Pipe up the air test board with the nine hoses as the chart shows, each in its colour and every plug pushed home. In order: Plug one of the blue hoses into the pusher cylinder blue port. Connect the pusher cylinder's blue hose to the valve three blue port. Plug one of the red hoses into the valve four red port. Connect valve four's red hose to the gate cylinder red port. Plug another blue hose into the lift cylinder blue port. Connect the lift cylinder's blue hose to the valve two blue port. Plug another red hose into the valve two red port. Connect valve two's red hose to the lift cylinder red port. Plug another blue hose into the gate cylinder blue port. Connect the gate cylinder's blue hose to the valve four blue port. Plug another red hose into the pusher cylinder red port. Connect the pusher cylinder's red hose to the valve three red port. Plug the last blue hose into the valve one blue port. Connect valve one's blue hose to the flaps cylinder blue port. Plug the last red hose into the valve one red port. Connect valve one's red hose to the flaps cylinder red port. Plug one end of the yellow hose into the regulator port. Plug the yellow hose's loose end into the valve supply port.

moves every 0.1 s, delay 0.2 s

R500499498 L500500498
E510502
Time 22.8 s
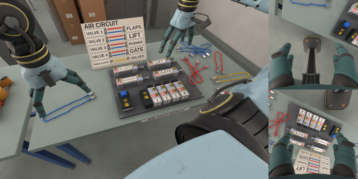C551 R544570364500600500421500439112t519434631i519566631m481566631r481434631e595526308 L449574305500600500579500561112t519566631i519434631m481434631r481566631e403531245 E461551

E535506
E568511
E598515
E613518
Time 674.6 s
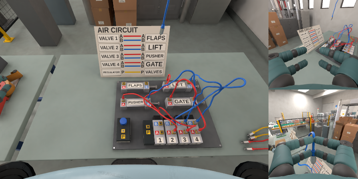C558 R544464349421505561561499579000t519493609i519508609m481510607r481490608e603531287 L401578315572521566567499426026t519521609i519479609m481479609r481521609e389505241 E500557

hold
B500501500
B499503500
B499504500
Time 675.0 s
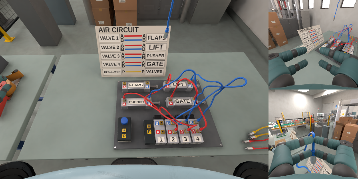C558 R544464349421505561561499579000t519493609i519508609m481510607r481490608e603531287 L401578315572521566567499426026t519521609i519479609m481479609r481521609e388505241 E500557

B498505500
B497507500
B497508500
B497509500
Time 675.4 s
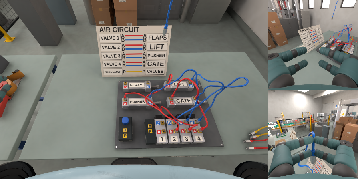C558 R544464349421505561561499579000t519493609i519508609m481510607r481490608e603531287 L401578315572521566567499426026t519521609i519479609m481479609r481521609e388505241 E500557

B497509500
B496510500
B496510500
B496509500
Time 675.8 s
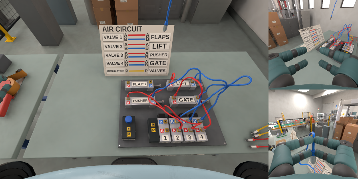C558 R544464349421505561561499579000t519493609i519508609m481510607r481490608e603531287 L401578315572521566567499426026t519521609i519479609m481479609r481521609e389505241 E500557

B497508500
B497508500
B497508500
B498506500
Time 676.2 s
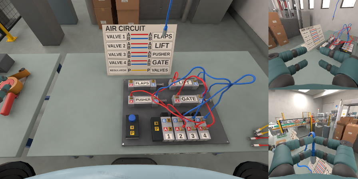C558 R544464349421505561561499579000t519493609i519508609m481510607r481490608e603531287 L401578315572521566567499426026t519521609i519479609m481479609r481521609e389505241 E500557

B498505500
B499503500
B499502500
hold
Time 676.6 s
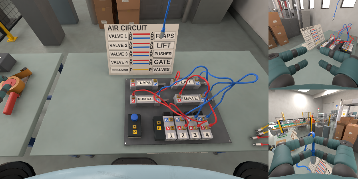C558 R544464349421505561561499579000t519493609i519508609m481510607r481490608e603531287 L401578315572521566567499426026t519521609i519479609m481479609r481521609e389505241 E500557

B500501500
B499503500
B498505500
B498506500
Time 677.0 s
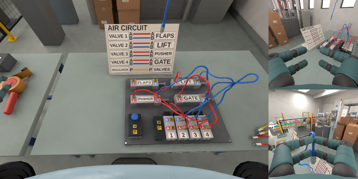C558 R545464349421505561561499579000t519493609i519508609m481510607r481490608e602531287 L401578315572521566567499426026t519521609i519479609m481479609r481521609e388505241 E500557

B498506500
B497507500
B496509500
B496510500
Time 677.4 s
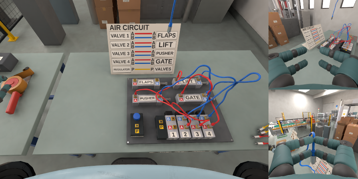C558 R544464349421505561561499579000t519493609i519508609m481510607r481490608e603531287 L401578315572521566567499426026t519521609i519479609m481479609r481521609e389505241 E500557

B497510500
B497509500
B496509500
B496509500
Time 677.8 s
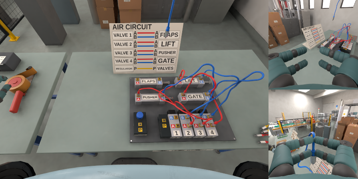C558 R544464349421505561561499579000t519493609i519508609m481510607r481490608e603531287 L401578315572521566567499426026t519521609i519479609m481479609r481521609e389505241 E500557

B497508500
B498507500
B498506501
B498505500
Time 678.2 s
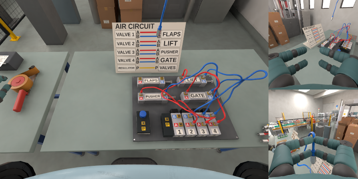C558 R544464349421505561561499579000t519493609i519508609m481510607r481490608e603531287 L401578315572521566567499426026t519521609i519479609m481479609r481521609e389505241 E500557

B499503500
hold
B499501500
B499502500
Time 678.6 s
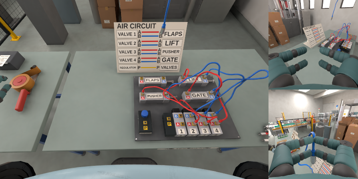C558 R544464349421505561561499579000t519493609i519508609m481510607r481490608e603531287 L401578315572521566567499426026t519521609i519479609m481479609r481521609e389505241 E500557

B499503500
B499504500
B498506500
B497507500
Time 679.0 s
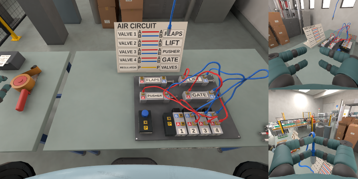C558 R545464349421505561561499579000t519493609i519508609m481510607r481490608e602531287 L401578315572521566567500426026t519521609i519479609m481479609r481521609e388505241 E500557

B497508500
B497509500
B496509500
B496509500
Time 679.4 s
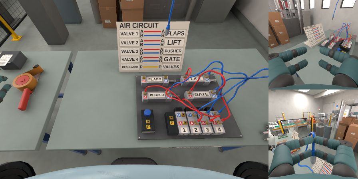C558 R544464349421505561561499579000t519493609i519508609m481510607r481490608e603531287 L401578315572521566567499426026t519521609i519479609m481479609r481521609e389505241 E500557

B496509500
B497509500
B497509500
B497508500
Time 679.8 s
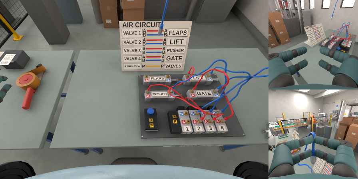C558 R544464349421505561561499579000t519493609i519508609m481510607r481490608e603531287 L401578315572521566567499426026t519521609i519479609m481479609r481521609e389505241 E500557

B497507500
B498506500
B498505500
B499503500
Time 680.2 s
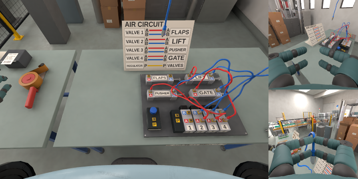C558 R544464349421505561561499579000t519493609i519508609m481510607r481490608e603531287 L401578315572521566567499426026t519521609i519479609m481479609r481521609e389505241 E500557

hold
B500501500
hold
B499502500
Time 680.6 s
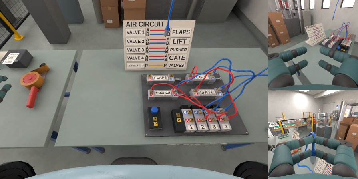C558 R544464349421505561561499579000t519493609i519508609m481510607r481490608e603531287 L401578315572521566567499426026t519521609i519479609m481479609r481521609e388505241 E500557

B499502500
B499503500
B498504500
B498505500
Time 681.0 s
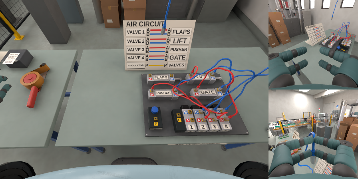C558 R544464349421505561561499579000t519493609i519508609m481510607r481490608e603531287 L401578315572521566567499426026t519521609i519479609m481479609r481521609e388505241 E500557

B498506500
B498507500
B497507500
B497508500
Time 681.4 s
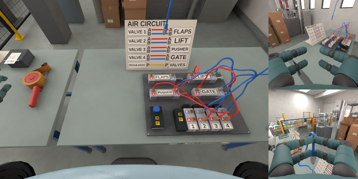C558 R545464349421505561561499579000t519493609i519508609m481510607r481490608e603531287 L401578315572521566567499426026t519521609i519479609m481479609r481521609e388505241 E500557

B497509500
B496509500
B496510500
B496511500
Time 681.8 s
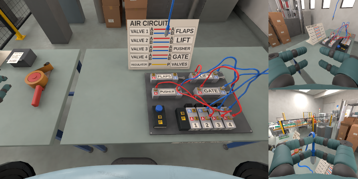C558 R544464349421505561561499579000t519493609i519508609m481510607r481490608e603531287 L401578315572521566567499426026t519521609i519479609m481479609r481521609e389505241 E500557

B496511500
B495512500
B495513500
B495513500
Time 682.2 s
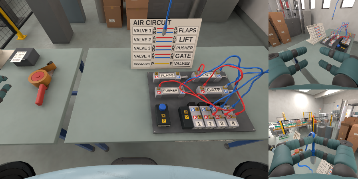C558 R544464349421505561561499579000t519493609i519508609m481510607r481490608e603531287 L401578315572521566567499426026t519521609i519479609m481479609r481521609e389505241 E500557

B495513500
B495514500
B495515500
B494515501
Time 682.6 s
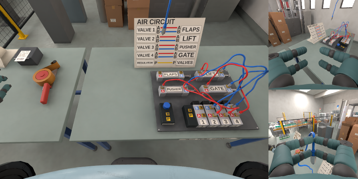C558 R544464349421505561561499579000t519493609i519508609m481510607r481490608e603531287 L401578315572521566567499426026t519521609i519479609m481479609r481521609e389505241 E500557

B494515501
B494515500
B494516500
B494516500
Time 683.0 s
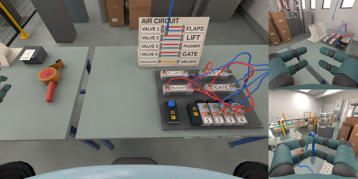C558 R544464349421505561561499579000t519493609i519508609m481510607r481490608e603531287 L401578315572521566567499426026t519521609i519479609m481479609r481521609e389505241 E500557

B494516500
B494516500
B494516500
B494517500
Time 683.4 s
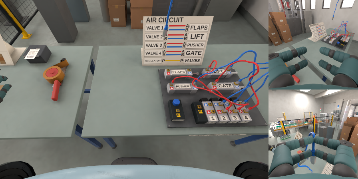C558 R544464349421505561561499579000t519493609i519508609m481510607r481490608e603531287 L401578315572521566567499426026t519521609i519479609m481479609r481521609e389505241 E500557

B493517500
B493517500
B494516500
B494516500
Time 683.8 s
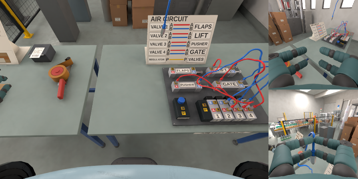C558 R544464349421505561561499579000t519493609i519508609m481510607r481490608e603531287 L401578315572521566567499426026t519521609i519479609m481479609r481521609e389505241 E500557

B494516500
B494516500
B494516500
B494516500
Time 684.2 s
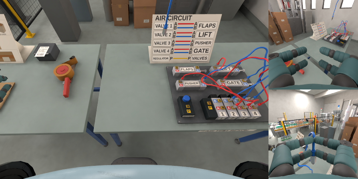C558 R545464349421505561561499579000t519493609i519508609m481510607r481490608e603531287 L401578315572521566567499426026t519521609i519479609m481479609r481521609e389505241 E500557

B494516500
B494515500
B494514500
B495514500
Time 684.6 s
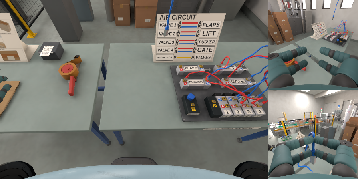C558 R544464349421505561561499579000t519493609i519508609m481510607r481490608e603531287 L401578315572521566567499426026t519521609i519479609m481479609r481521609e389505241 E500557

B495514500
B495514500
B495513500
B495512500
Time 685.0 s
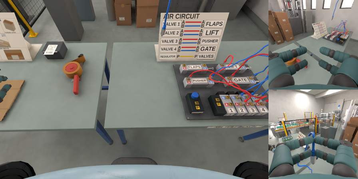C558 R545464349421505561561499579000t519493609i519508609m481510607r481490608e603531287 L401578315572521566567499426026t519521609i519479609m481479609r481521609e389505241 E500557

B496512500
B496511500
B496510500
B496510500
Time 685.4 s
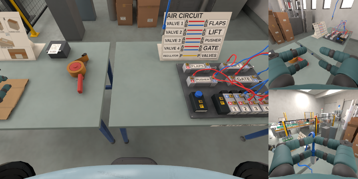C558 R544464349421505561561499579000t519493609i519508609m481510607r481490608e603531287 L401578315572521566567499426026t519521609i519479609m481479609r481521609e389505241 E500557

B496509500
B497508500
B497508500
B497507500
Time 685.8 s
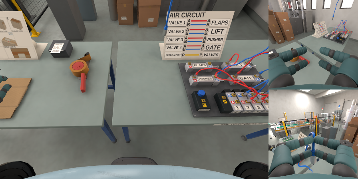C558 R544464349421505561561499579000t519493609i519508609m481510607r481490608e603531287 L401578315572521566567499426026t519521609i519479609m481479609r481521609e389505241 E500557

B498506500
B498506500
B498505500
B499504500
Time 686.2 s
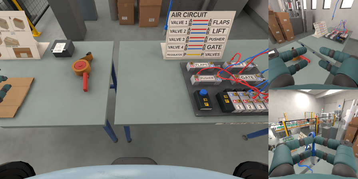C558 R544464349421505561561499579000t519493609i519508609m481510607r481490608e603531287 L401578315572521566567499426026t519521609i519479609m481479609r481521609e389505241 E500557

B499503500
hold
B499501500
hold
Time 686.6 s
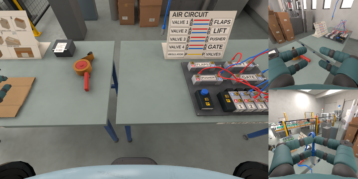C558 R544464349421505561561499579000t519493609i519508609m481510607r481490608e603531287 L401578315572521566567499426026t519521609i519479609m481479609r481521609e388505241 E500557

hold
hold
hold
hold
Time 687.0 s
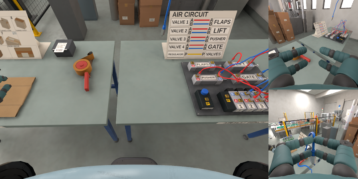C558 R544464349421505561561499579000t519493609i519508609m481510607r481490608e602531287 L401578315572521566567499426026t519521609i519479609m481479609r481521609e388505241 E500557

hold
hold
hold
hold
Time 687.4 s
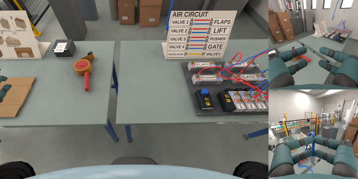C558 R544464349421505561561499579000t519493609i519508609m481510607r481490608e602531287 L401578315572521566567499426026t519521609i519479609m481479609r481521609e388505241 E500557

hold
hold
hold
hold
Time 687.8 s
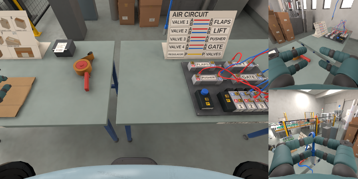C558 R544464349421505561561499579000t519493609i519508609m481510607r481490608e602531287 L401578315572521566567499426026t519521609i519479609m481479609r481521609e388505241 E500557

hold
hold
hold
hold
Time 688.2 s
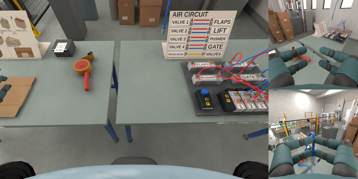C558 R544464349421505561561499579000t519493609i519508609m481510607r481490608e602531287 L401578315572521566567499426026t519521609i519479609m481479609r481521609e388505241 E500557

hold
hold
hold
hold
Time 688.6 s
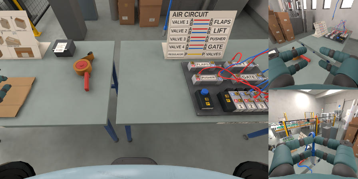C558 R544464349421505561561499579000t519493609i519508609m481510607r481490608e602531287 L401578315572521566567499426026t519521609i519479609m481479609r481521609e388505241 E500557

hold
hold
hold
hold
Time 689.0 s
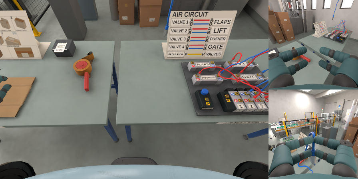C558 R544464349421505561561499579000t519493609i519508609m481510607r481490608e602531287 L401578315572521566567499426026t519521609i519479609m481479609r481521609e388505241 E500557

hold
hold
hold
hold
